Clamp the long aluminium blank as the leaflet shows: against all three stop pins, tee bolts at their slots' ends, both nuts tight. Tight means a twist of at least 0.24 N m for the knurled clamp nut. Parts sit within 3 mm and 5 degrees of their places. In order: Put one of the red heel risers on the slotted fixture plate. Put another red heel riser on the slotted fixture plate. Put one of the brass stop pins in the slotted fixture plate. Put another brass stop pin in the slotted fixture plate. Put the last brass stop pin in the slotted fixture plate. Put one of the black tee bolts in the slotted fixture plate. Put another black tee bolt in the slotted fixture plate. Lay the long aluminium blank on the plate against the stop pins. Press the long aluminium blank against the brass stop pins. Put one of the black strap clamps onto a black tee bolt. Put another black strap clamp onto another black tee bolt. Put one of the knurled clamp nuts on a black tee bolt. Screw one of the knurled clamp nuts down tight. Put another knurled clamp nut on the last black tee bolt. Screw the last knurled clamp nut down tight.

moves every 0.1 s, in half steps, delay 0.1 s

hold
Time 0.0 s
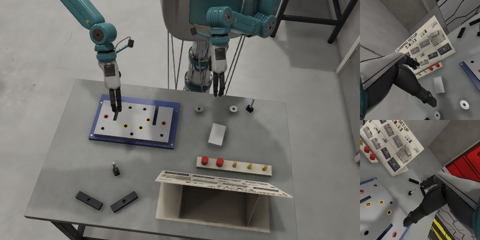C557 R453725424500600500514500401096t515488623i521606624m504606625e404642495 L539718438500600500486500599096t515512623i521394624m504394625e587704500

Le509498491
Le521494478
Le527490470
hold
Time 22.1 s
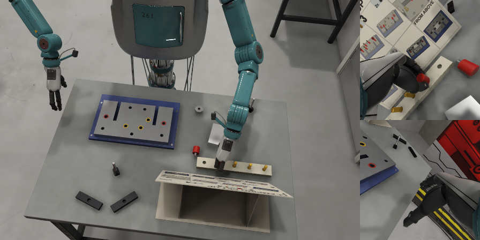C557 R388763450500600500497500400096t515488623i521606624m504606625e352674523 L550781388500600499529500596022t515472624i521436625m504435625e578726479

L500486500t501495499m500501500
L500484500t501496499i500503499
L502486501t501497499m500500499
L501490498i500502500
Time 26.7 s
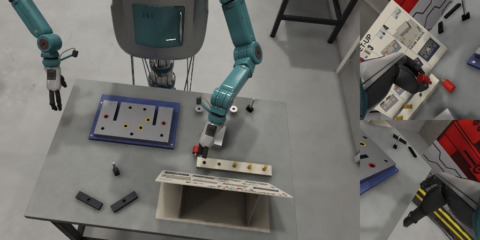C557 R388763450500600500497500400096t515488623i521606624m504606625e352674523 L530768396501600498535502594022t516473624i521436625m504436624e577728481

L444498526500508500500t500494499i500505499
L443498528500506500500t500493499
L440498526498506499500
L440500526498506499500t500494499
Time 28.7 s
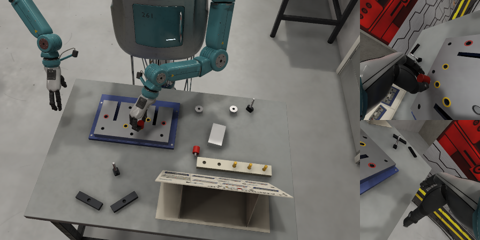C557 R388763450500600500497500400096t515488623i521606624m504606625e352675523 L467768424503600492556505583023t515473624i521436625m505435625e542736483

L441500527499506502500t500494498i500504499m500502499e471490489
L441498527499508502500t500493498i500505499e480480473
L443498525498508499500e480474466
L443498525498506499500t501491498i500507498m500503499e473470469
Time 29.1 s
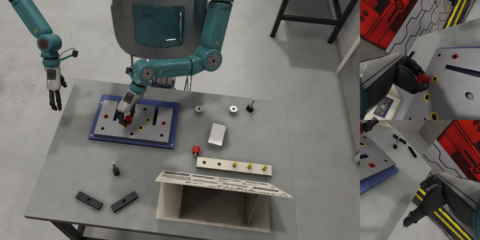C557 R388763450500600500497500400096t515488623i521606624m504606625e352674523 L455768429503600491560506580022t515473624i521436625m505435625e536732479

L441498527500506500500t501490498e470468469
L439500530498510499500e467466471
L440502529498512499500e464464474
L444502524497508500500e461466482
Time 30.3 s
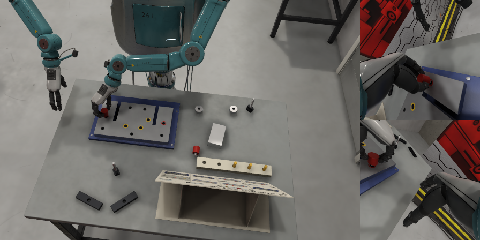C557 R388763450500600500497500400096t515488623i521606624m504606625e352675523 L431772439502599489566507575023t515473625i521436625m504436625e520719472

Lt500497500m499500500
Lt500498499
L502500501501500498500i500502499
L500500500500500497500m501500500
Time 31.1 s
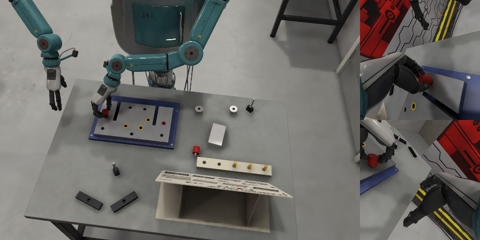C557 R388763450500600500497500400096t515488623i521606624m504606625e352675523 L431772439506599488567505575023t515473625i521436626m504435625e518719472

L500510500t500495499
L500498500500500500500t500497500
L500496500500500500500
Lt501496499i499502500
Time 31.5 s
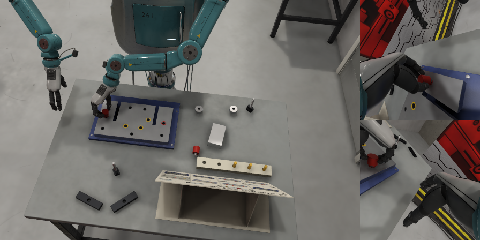C557 R388763450500600500497500400096t515488623i521606624m504606625e352675523 L431772439507599488566504575023t515474625i522437625m504435625e517719472

hold
hold
hold
Lt500495499i500503499
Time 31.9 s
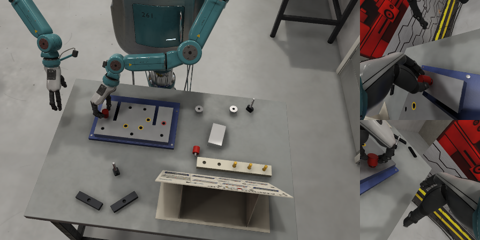C557 R388763450500600500497500400096t515488623i521606624m504606625e352675523 L431772439507599488566504575023t515473625i521436626m504435625e517719472

Lt500491498i500505498m500503499
Lt500489498i500506498m500504499
hold
hold
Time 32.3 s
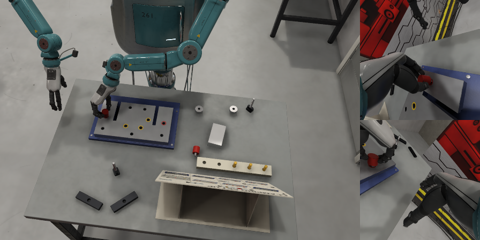C557 R388763450500600500497500400096t515488623i521606624m504606625e352675523 L431772439507599488567504575021t515472625i521437625m504435625e517719472

hold
L500500500500502497500
L500500500498504496500
L499498502497504498500
L499496504497506498500
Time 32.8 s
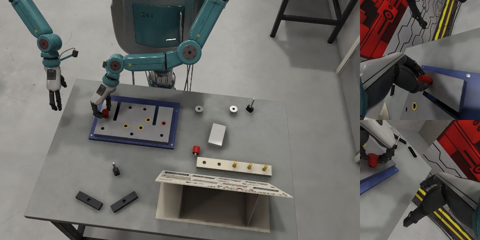C557 R388763450500600500497500400096t515488623i521606624m504606625e352675523 L432773439509599487568503573021t515472625i521437625m504435625e517718472

L499498504495508497500
L500500503495510494500
L499500502495510494500
L498498503495510494500
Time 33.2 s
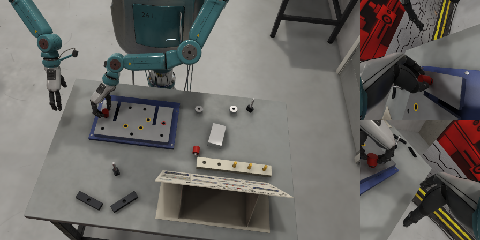C557 R388763450500600500497500400096t515488623i521606624m504606625e352675523 L432772440511598483572504569021t515472625i521437625m504435625e517718472

L498498503495510494500
L498498503495510494500
L498498503493508495500
L499498502495508497500
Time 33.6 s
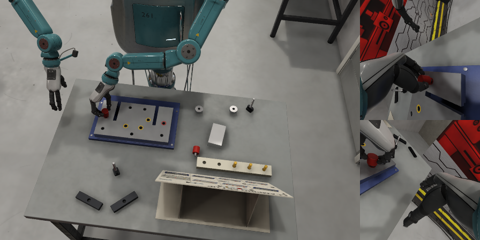C557 R388763450500600500497500400096t515488623i521606624m504606625e352675523 L431772440514597478577503563021t515472625i521437625m504435625e516717471

L499498502496508495500
L499500502498506496500
L499500502497504498500
hold
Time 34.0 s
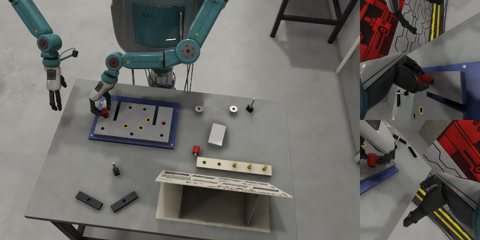C557 R388763450500600500497500400096t515488623i521606624m504606625e352675523 L431772440516596475580503559021t515472625i521437625m504435625e516717471

L500498500498502499500
hold
hold
hold
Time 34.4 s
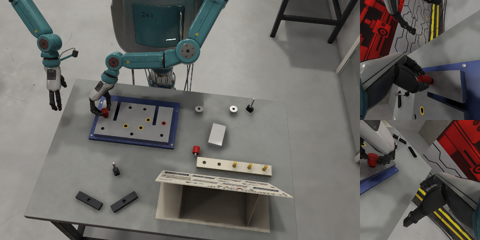C557 R388763450500600500497500400096t515488623i521606624m504606625e352675523 L431772440516595473581503558021t515472625i521437625m504435625e516716471

L502500501
hold
L501502498
L500504500
L500506500m500505498
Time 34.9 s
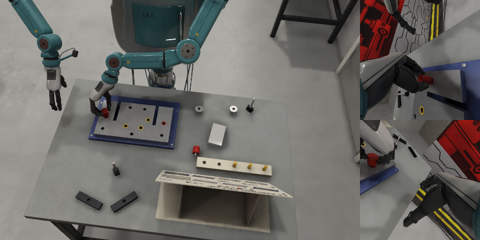C557 R388763450500600500497500400096t515488623i521606624m504606625e352675523 L431773440516595474581503558021t515472625i521437625m504435625e516717471

L500506500
L500506500
L500508500
L500508500
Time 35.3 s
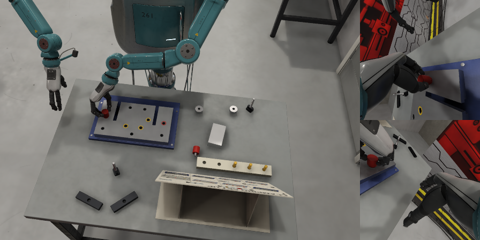C557 R388763450500600500497500400096t515488623i521606624m504606625e352675523 L431775440516595474581503559021t515472625i521437625m504436625e516717472

L500506500
L501506498
L501506498
L500504500
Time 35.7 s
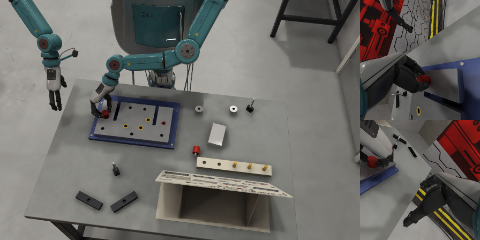C557 R388763450500600500497500400096t515488623i521606624m504606625e352675523 L431776440516595473581503558021t515472625i521437625m504436625e516718472

hold
L502502501
hold
hold
L501504498t500495499i500502500m500502499
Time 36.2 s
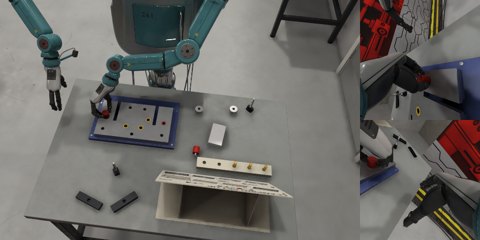C557 R388763450500600500497500400096t515488623i521606624m504606625e352675523 L431776440516595473581503558021t515472625i521437625m504436625e516718472

Lt500501500i500501500m500501500
Li500499500m500499500
Lt500502500i500498500m500498500
Lt500502500i500498500m500498500
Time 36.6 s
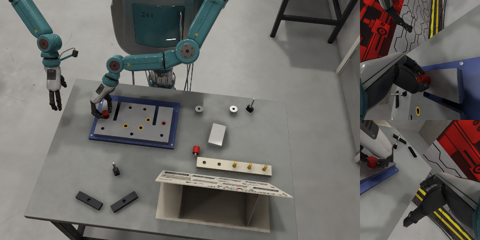C557 R388763450500600500497500400096t515488623i521606624m504606625e352675523 L431776440516595474581503559025t514474625i521434626m504434625e516718472

Lt500503500i500497500m500497500
Lt500507500i500492500m500492500
Lt501508500i500491500m500491500
hold
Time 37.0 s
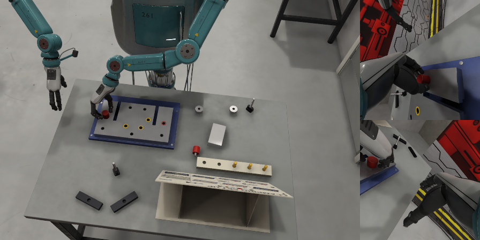C557 R388763450500600500497500400096t515488623i521606624m504606625e352675523 L431776440516595473581503559038t515480625i521427626m503427625e516718472

Lt500502500
Lm501499500
Li500499500
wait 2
L497486500
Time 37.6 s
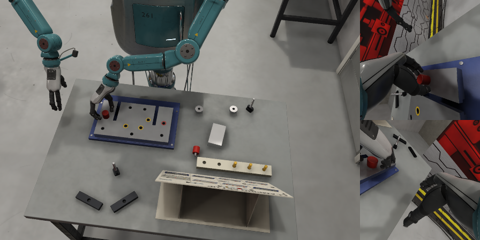C557 R388763450500600500497500400096t515488623i521606624m504606625e352675523 L431776440516595473581503558044t515482625i521424626m504424625e516718472

L498472499
L504456498
L513448492e519482474
L534456487498506499500
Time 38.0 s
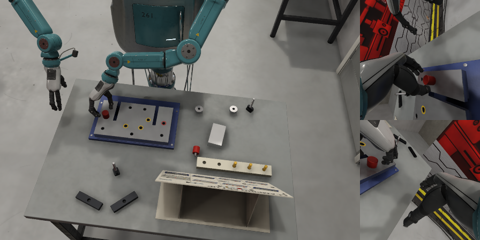C557 R388763450500600500497500400096t515488623i521606624m504606625e352675523 L432768440516595473581503558044t515482625i521424626m504424625e518715469

L558472477494512498500
L576488473492518497500
L584498472491522496500
L587504471489522495500e599490472
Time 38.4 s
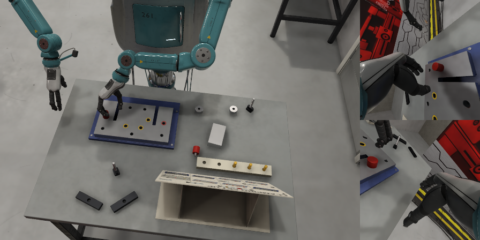C557 R388763450500600500497500400096t515488623i521606624m504606625e352674523 L447764434513593466588505548044t515482625i521424626m504424625e535715462

L587504471490522497500
L588504470491520496500
L591504469491520496500
L589504468491520496500e594472496
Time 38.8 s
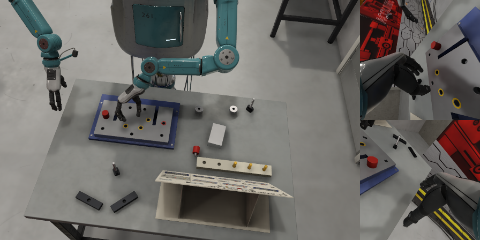C557 R388763450500600500497500400096t515488623i521606624m504606625e352674523 L465765428510590457594505533044t515482625i521424626m504424625e556712459

L589502465490520497500
L589502468491520496500
L591502469492520497500
L590504471492520497500
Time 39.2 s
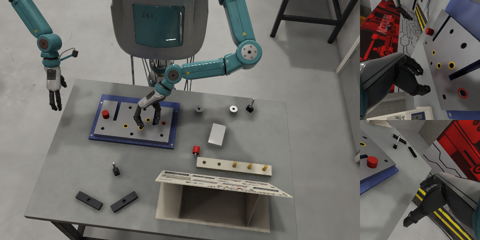C557 R388763450500600500497500400096t515488623i521606624m504606625e352674523 L487765420504586449599505516044t515482625i521424626m504424625e575705461

L588504470490520497500e571456514
L587504471490520497500
L590502471491520496500
L587504471491522496500
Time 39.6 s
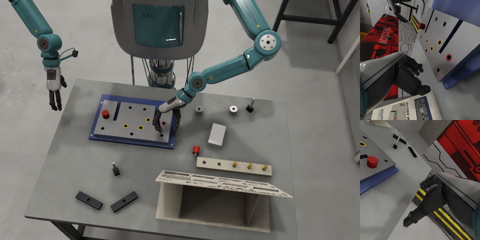C557 R388763450500600500497500400096t515488623i521606624m504606625e352674523 L503765414499582443600504503044t515482625i521424626m504424625e589696464

L584506469488524496500
L576512469488524496500
L573518471491522496500i500501500m500501500
L565530475494514498500
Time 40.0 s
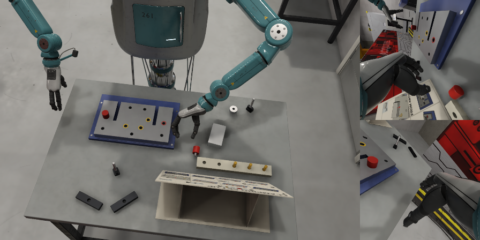C557 R388763450500600500497500400096t515488623i521606624m504606625e352674523 L519768408490577437599501485044t515482625i521424626m504424625e594685465

L556542476t500499500
L537550487
L516550494
L503544500
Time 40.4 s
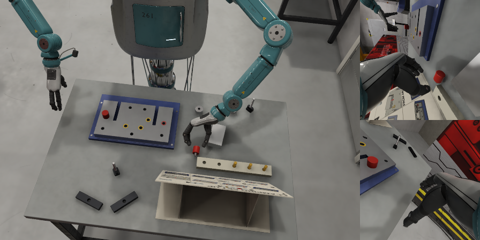C557 R388763450500600500497500400096t515488623i521606624m504606625e352674523 L528777405488577437599501483042t515482625i521425626m504424625e593689465

L500532500
L499516502
hold
hold
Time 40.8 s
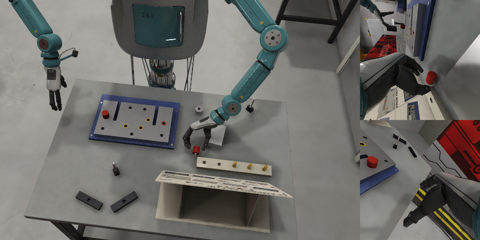C557 R388763450500600500497500400096t515488623i521606624m504606625e352674523 L528781405489577437599500483042t515482625i521425626m504424625e592692465

hold
L500502500
L501504498
L500508497i500501500m500501500
L501510498
L500512500t500499500
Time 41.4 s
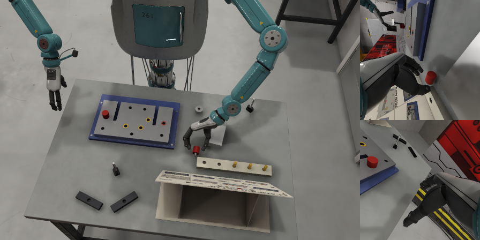C557 R388763450500600500497500400096t515488623i521606624m504606625e352674523 L528783404489577437599500483042t515482625i521425626m504425625e591693465

L501512498
L501512498498500499500
L503510500
L502510501
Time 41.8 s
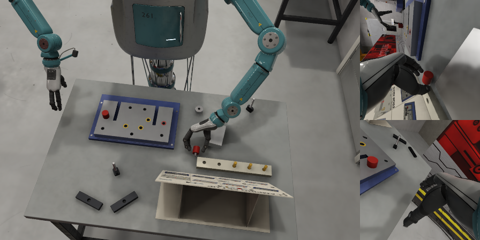C557 R388763450500600500497500400096t515488623i521606624m504606625e352674523 L528785404489576436599500483041t515481625i521426626m504425625e590696465

L501510498
L500510497
L501508498
hold
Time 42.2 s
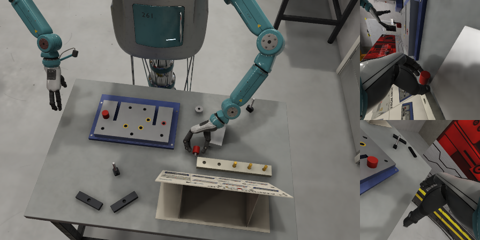C557 R388763450500600500497500400096t515488623i521606624m504606625e352674523 L528787404489576436599500483040t515481625i521426626m504425625e589697465

L500502500
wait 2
Lt500497500i500502500m500501500
Lt500494500i500506500m500505500
hold
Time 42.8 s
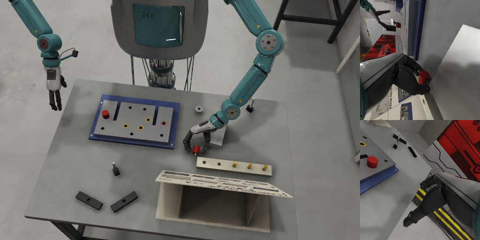C557 R388763450500600500497500400096t515488623i521606624m504606625e352674523 L528788404489576436599500483036t515478625i521428626m504427625e589697465

Lt500494500i500506500m500505500
Lt500494500i500506500m500505500
Lt500494500i500506500m500505500
Lt500499499i500501499m500505500
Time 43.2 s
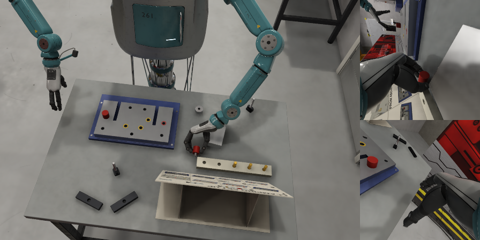C557 R388763450500600500497500400096t515488623i521606624m504606625e352674523 L528788404489576436599500483025t515473625i521433626m505433625e589697465

Lt500500499m500505500
Lt500493499i499505499m500500499
Lt501488498i499508499m500500499
Lt501487497i500509499m500501499
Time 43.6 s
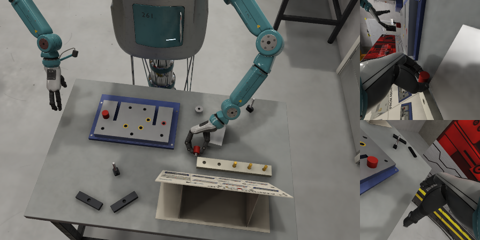C557 R388763450500600500497500400096t515488623i521606624m504606625e352674523 L528788404489576436599500483024t515473625i521434626m504435625e589697465

Li500509498
L500498500m500503499
L500496500
L500492500
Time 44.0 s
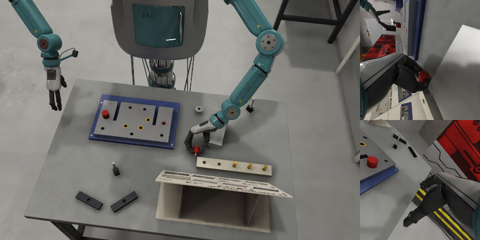C557 R388763450500600500497500400096t515488623i521606624m504606625e352674523 L528788404489576436599500483022t515472625i522434626m504435625e589697465

L499490502
L500488503
L500484503
L502484501
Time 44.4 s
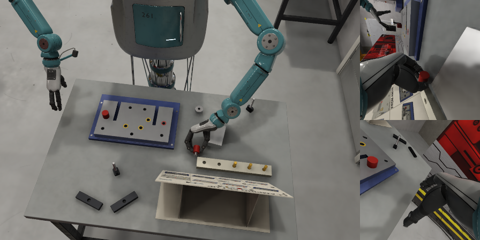C557 R388763450500600500497500400096t515488623i521606624m504606625e352674523 L528786404489576436599500483022t515472625i522434626m504435625e591695465

L500486500t501488497i499510497
L500490500
L499492502
L500496503t502488497
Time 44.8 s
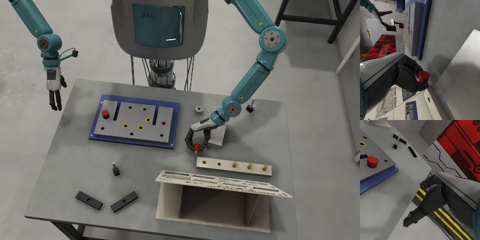C557 R388763450500600500497500400096t515488623i521606624m504606625e352674523 L528783404489576436599500483022t515472625i522434626m504435625e592694465

hold
hold
L499494502504498501500
L502486504507496500500
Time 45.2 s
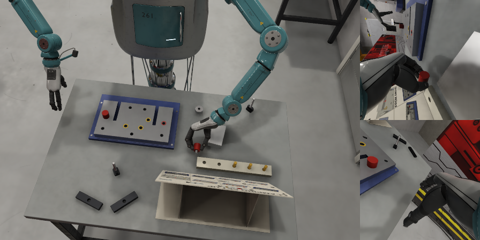C557 R388763450500600500497500400096t515488623i521606624m504606625e352674523 L528783405489577436599500483022t515472625i522434626m504435625e592693465

L503478507510496503500
L500472510514494505500
L495464514518492506500
L492458519521490505500
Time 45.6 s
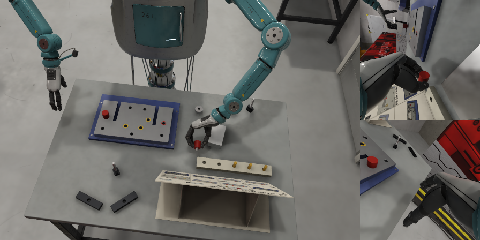C557 R388763450500600500497500400096t515488623i521606624m504606625e352674523 L528778407490581443599504487022t515472625i522434626m504435625e592685463

L484462523523490506500
L478470524523490506500
L478480517523490506500
L484488508524488507500
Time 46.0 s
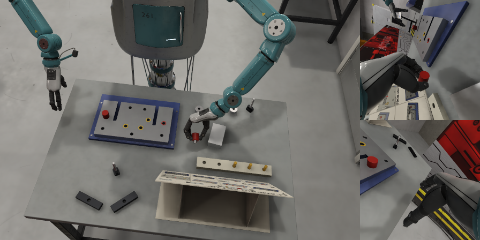C557 R388763450500600500497500400096t515488623i521606624m504606625e352674523 L525771412490589456599509496022t515472625i522434626m504435625e590676461

L489494505524488507500
L489496505523490506500
L489496505523490506500
L487494505521490508500e481492489
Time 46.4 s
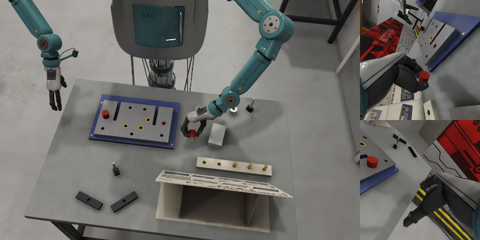C557 R388763450500600500497500400096t515488623i521606624m504606625e352674523 L522770414488595471599514506022t515472625i522434626m504435625e584671457

L485496507523490506500
L485496507523490506500
L484496506523488506500
L483498510523488506500
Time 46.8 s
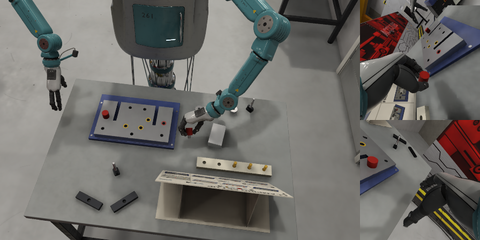C557 R388763450500600500497500400096t515488623i521606624m504606625e352674523 L519769415485598486597518516022t515472625i522434626m504435625e581670455

L483498510523490506500
L481498509521490508500
L480498510521490508500
L480498510523490506500
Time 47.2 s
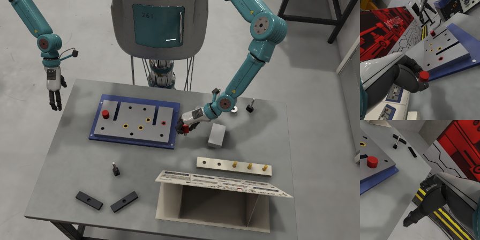C557 R388763450500600500497500400096t515488623i521606624m504606625e352674523 L515769418480598500594519527022t515472625i522434626m504435625e578671454

L481500509523488506500
L480500510521488508500e494514498
L482500512521490508500e498518499
L483500510523490506500
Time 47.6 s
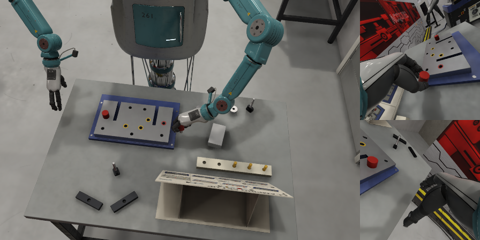C557 R388763450500600500497500400096t515488623i521606624m504606625e352675523 L511769421475596515591518538022t515472625i521434626m504435625e576674453

L480502510524490507500e494518498
L480500508523488506500
L482502512523488506500e499520502
L481500513521490508500
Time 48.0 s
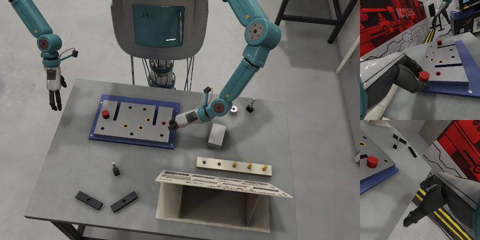C557 R388763450500600500497500400096t515488623i521606624m504606625e352675523 L506769423469591528587515548022t515472625i521434626m504435625e575677453

L480500510521490508500e500522503
L481502509523490506500
L485502507523488506500e502524504
L487502508523488506500
